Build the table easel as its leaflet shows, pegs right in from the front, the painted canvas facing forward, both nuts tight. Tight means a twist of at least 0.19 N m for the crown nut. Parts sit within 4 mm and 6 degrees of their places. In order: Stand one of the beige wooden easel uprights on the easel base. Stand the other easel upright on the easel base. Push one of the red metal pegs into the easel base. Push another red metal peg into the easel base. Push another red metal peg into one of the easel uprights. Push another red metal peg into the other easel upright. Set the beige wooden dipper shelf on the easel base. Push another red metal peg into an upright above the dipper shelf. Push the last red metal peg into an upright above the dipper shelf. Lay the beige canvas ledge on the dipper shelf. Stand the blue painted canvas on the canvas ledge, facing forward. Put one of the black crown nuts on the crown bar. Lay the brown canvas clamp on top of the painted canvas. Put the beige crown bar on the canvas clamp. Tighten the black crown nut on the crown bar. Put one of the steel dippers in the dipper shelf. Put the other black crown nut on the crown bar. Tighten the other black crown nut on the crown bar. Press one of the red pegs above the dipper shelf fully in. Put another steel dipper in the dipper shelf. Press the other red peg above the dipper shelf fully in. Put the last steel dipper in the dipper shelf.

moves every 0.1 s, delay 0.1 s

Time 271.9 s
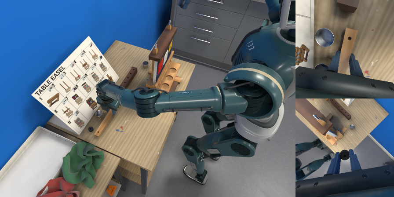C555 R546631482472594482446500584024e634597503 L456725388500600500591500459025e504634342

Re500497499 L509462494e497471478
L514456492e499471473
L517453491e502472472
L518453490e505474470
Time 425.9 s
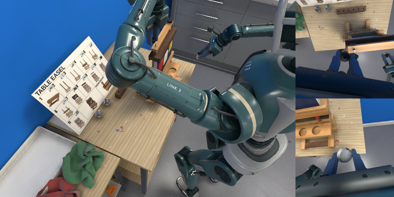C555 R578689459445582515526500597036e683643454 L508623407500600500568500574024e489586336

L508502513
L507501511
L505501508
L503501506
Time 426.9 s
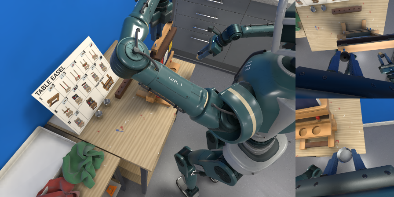C555 R578689459445582515526500597036e683643454 L512624413500600500568500574024e491585343

L499504500
L499505500
L500506499
L501506499
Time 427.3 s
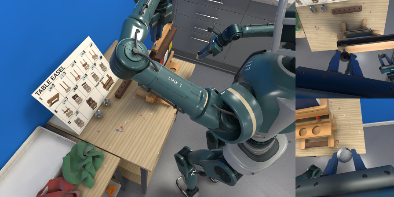C555 R578689459445582515526500597036e683643454 L512626413500600500568500574024e491586343

L501506499
L500505499
L500504499
L500504500
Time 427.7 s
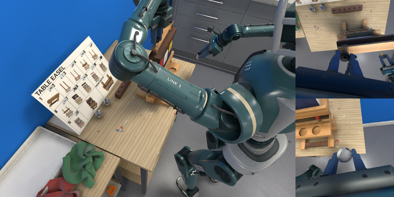C555 R578689459445582515526500597036e683643454 L512628413500600500568500574024e490587342

L500504500
L500503500
L500502500
hold
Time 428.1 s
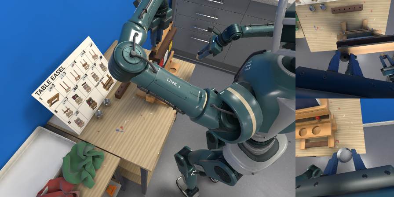C555 R578689459445582515526500597036e683643454 L512629413500600500568500574024e490588342

L500502500
L500502500
L500502500
hold
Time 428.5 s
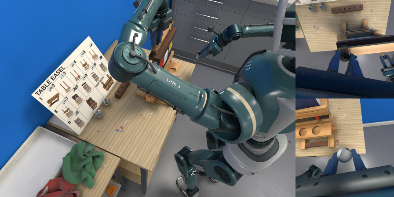C555 R578689459445582515526500597036e683643454 L512630413500600500568500574024e490588342

L500501500
L500502500
hold
L500502500
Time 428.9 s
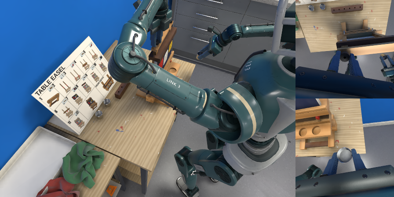C555 R578689459445582515526500597036e683643454 L512631413500600500568500574024e490588342

hold
L500502500e501497499
hold
L500501500
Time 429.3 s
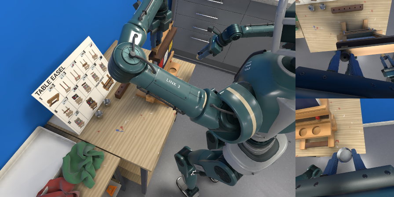C555 R578689459445582515526500597036e683643454 L512632413500600500568500574024e490588342

hold
L500502500
hold
L500501500
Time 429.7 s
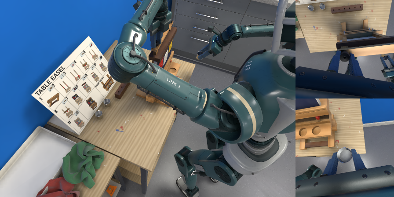C555 R578689459445582515526500597036e683643454 L512632413500600500568500574024e490588342

L500500500
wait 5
L501500500500500500515
L501500500500500500507
hold
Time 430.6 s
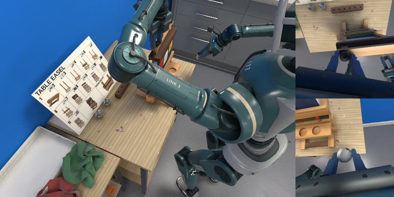C555 R578689459445582515526500597036e683643454 L512632413500600500568500574034e490588342

hold
hold
L499499500
hold
hold
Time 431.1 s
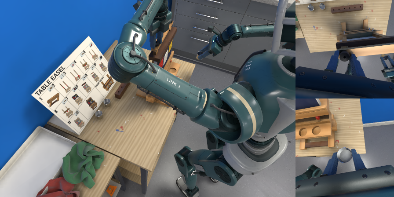C555 R578689459445582515526500597036e683643454 L512632413500600500568500574031e490588342

L500499500
hold
hold
L500500500500500500494
hold
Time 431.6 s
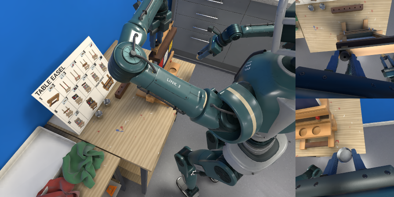C555 R578689459445582515526500597036e683643454 L512632413500600500568500574030e490588342

hold
L500500500500500500494
hold
hold
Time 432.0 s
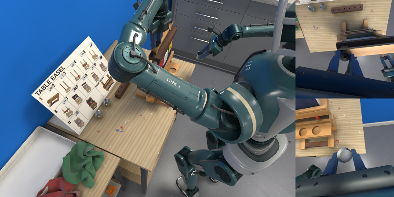C555 R578689459445582515526500597036e683643454 L512632413500600500568500574024e490588342

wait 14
L500500500500504500500
L500500500500510500500
L500500500500514500500
L500500500500515500500
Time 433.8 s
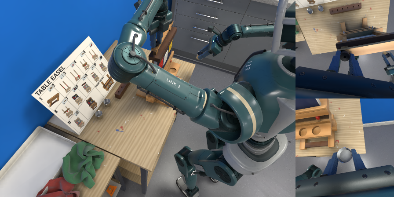C555 R578689459445582515526500597036e683643454 L512632413500600500574500567024e490588342

L500500500500515500500
L500500500500516500500
L500500500500516500500
L500500500500515500500
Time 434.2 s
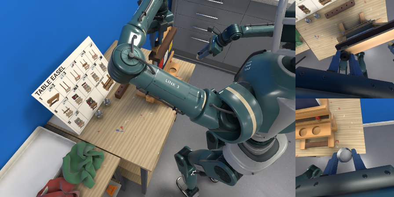C555 R578689459445582515526500597036e683643454 L512632413500600500588500548024e489590342

L500500500500515500500
L500500500500515500500
L500500500500515500500
L500500500500516500500
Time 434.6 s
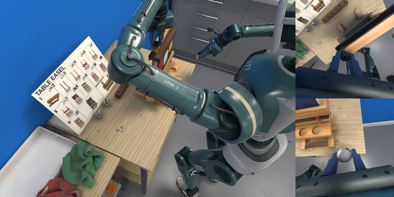C555 R578689459445582515526500597036e683643454 L512632413500600500597500524024e488591343

L500500500500516500500
L500500500500515500500
L500500500500515500500
L500500500500515499500
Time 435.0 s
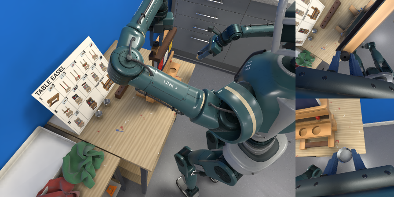C555 R578689459445582515526500597036e683643454 L512632413500600500600500503024e488592343

L500500500500515499500
L501501500500515500500
L501501500500512500500
L500500500500506500500
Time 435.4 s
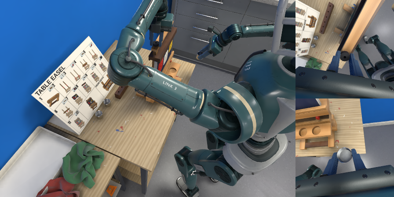C555 R578689459445582515526500597036e683643454 L512632413500600500598500481024e488594344

hold
hold
L500500500500502500500
L500501500500515500500
L500501500500528500500
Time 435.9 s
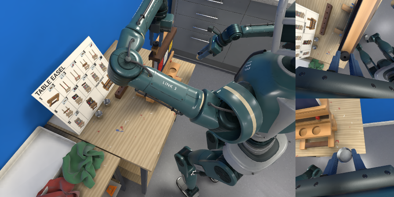C555 R578689459445582515526500597036e683643454 L512632413500600500597500477024e488594344

L500501500500534500500
L500500500500535500500
L500500500500536500500
L500500500500536500500
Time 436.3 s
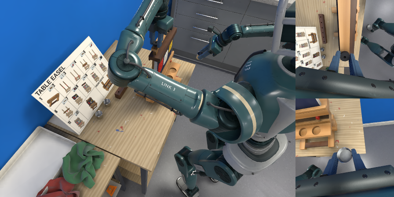C555 R578689459445582515526500597036e683643454 L512632413500600500576500436024e487597345

L500500500500535499500
L500500500500535499500
L500500500500535500500
L501500500500535500500
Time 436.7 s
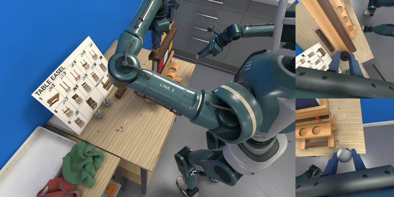C555 R578689459445582515526500597036e683643454 L512632413500600500533500406024e486599346

L501500500500536500504
L500500500500536500500
L500500500500535500500
L500500500500535500500
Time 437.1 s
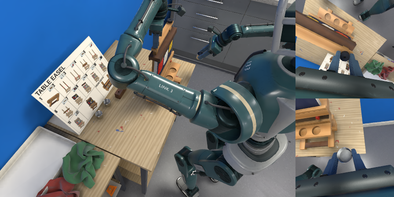C555 R578689459445582515526500597036e683643454 L512632413500600500474500403024e486603347

L500500500500535500500
L500500500500535500500
L501500500501535500500
L501500500501536500500
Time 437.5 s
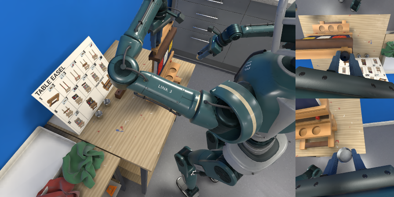C555 R578689459445582515526500597036e683643454 L512632413500600499434499425024e486604348

L500500501500536500500
L500500501500535500500
L500500500500533500500
L500500500500521500500
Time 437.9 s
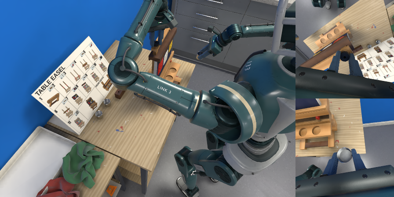C555 R578689459445582515526500597036e683643454 L513632413500600500403500475024e486607349

hold
hold
hold
L500500500500500500515
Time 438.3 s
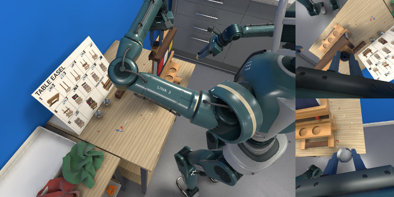C555 R578689459445582515526500597036e683643454 L512632413500600500401500487024e486607350

hold
hold
hold
hold
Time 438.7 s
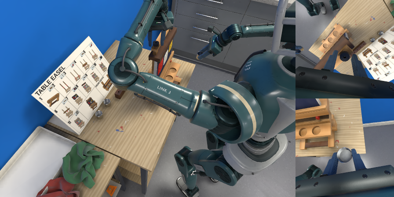C555 R578689459445582515526500597036e683643454 L512632413500600500401500487039e486607350

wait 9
L500500500500493500500
L500500500500481500500
L500500500500472500500
L500500499500469500500
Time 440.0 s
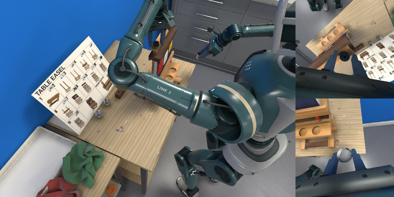C555 R578689459445582515526500597036e683643454 L513632413500600500405500469039e486607350

L500500499500469500500
L500500500500469500500
L500500500500469500500
L500500500500470500500
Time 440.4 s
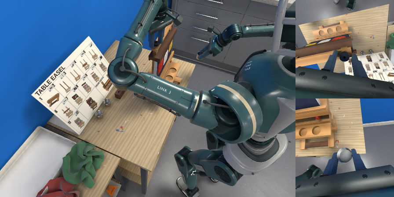C555 R578689459445582515526500597036e683643454 L513632413500600500429500429039e486607349

L500500500500470500500
L501500500500469500500
L501500500500469500500
L500500500500469500500
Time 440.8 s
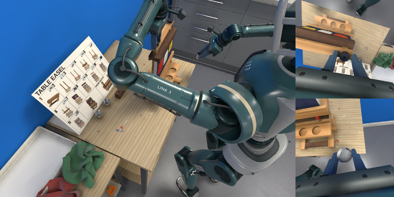C555 R578689459445582515526500597036e683643454 L513632413500600500468500405039e486606349

L500500500500469500500
L500500500500469500500
L500500500500470500500
L500500500500470500500
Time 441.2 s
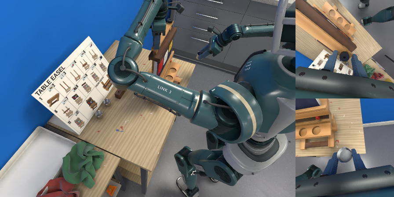C555 R578689459445582515526500597036e683643454 L513632413500600500520500402039e486605349

L500500500500469500500
L500500499500469500500
L500500500500469500500
L500500500500469500500
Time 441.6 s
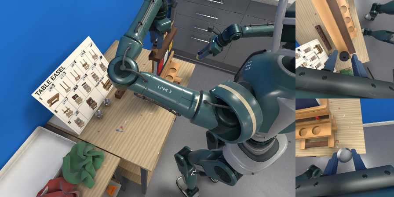C555 R578689459445582515526500597036e683643454 L512632413500600500557500418039e486605348

L500500500500469500500
L500499500500469500500
L500500500500469500500
L500500501500470500500
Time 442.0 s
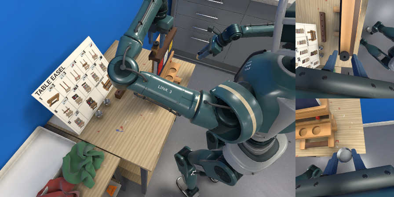C555 R578689459445582515526500597036e683643454 L512632413500600500588500452039e486604348

L500500501500470499500
L501500500500469499500
L500500499500469500500
L500500500500476500500
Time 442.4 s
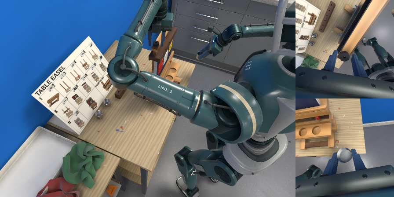C555 R578689459445582515526500597036e683643454 L512632413501600500600499497039e486604348

L500500500500489500500
hold
L500500500500500500500
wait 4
L500500500500500500494
hold
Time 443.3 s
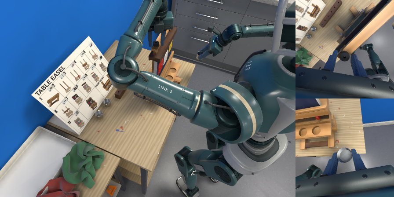C555 R578689459445582515526500597036e683643454 L512632413501600500599499513039e486603348

hold
L500500500500500500494
hold
L500500500500500500494
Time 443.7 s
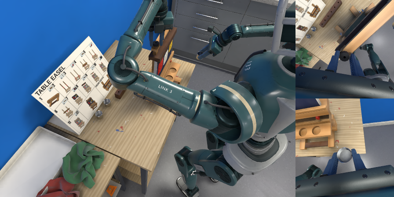C555 R578689459445582515526500597036e683643454 L512632413501600500599499513027e486603348

hold
L500500500500500500494
hold
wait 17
L500500500500509500500
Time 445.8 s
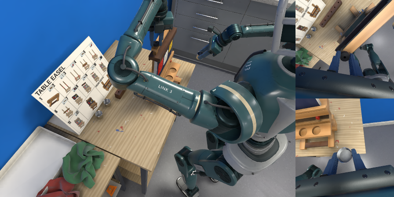C555 R578689459445582515526500597036e683643454 L512632413501600500599499513024e486603348

L500500500500525500500
L500500500500536500500
L500500500500539500500
L500500500500540500500
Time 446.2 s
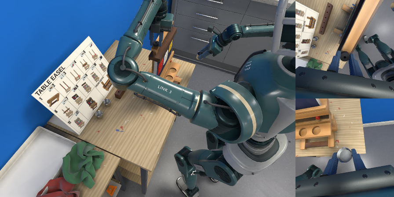C555 R578689459445582515526500597036e683643454 L512632413501600500597499474024e486605348

L500500500500540500500
L501500500500540500500
L501500500501540500500
L500500500501540500500
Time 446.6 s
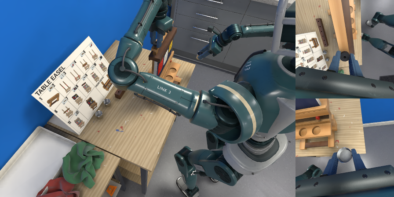C555 R578689459445582515526500597036e683643454 L512632413500600499559499419024e486607350

L500500500500539500500
L500500500500539500500
L500500500500540500500
L501500500500540500500
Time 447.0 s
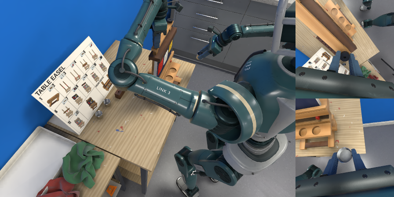C555 R578689459445582515526500597036e683643454 L512632413500600499511499401024e486609350

L501500500500540500500
L500500500500540500500
L500500500500540500500
L500500500500540500500
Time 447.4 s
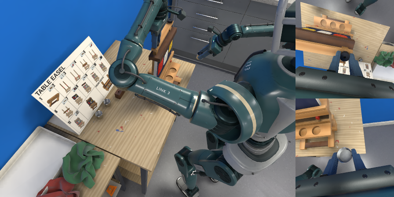C555 R578689459445582515526500597036e683643454 L513632413500600499453499412024e486611352

L500500500500540499500
L500500500500540499500
L500500500501540500500
L501500500501540500500
